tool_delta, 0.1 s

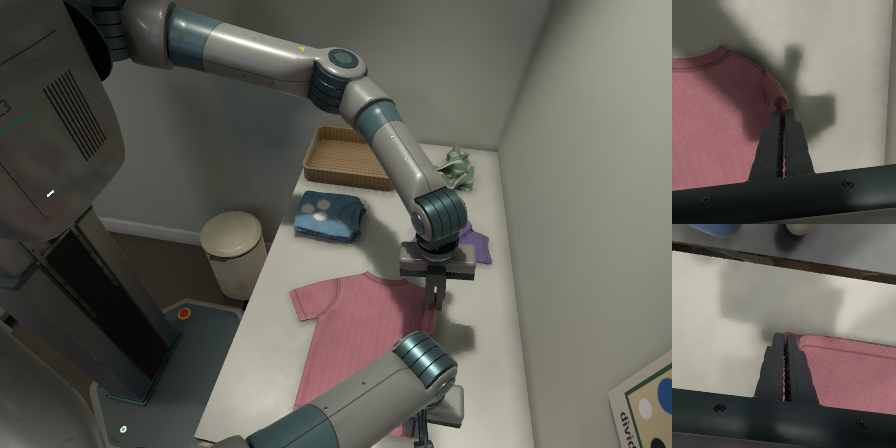R 129 745 190, 9 100 -2, -98 10 20, 3. L 197 697 413, 15 99 -2, 97 -16 -20, 4. Base. Camera 772, -1 74 67, 100 1 0

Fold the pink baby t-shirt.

R500514491514500500498 L500473491493499501498 B500500500
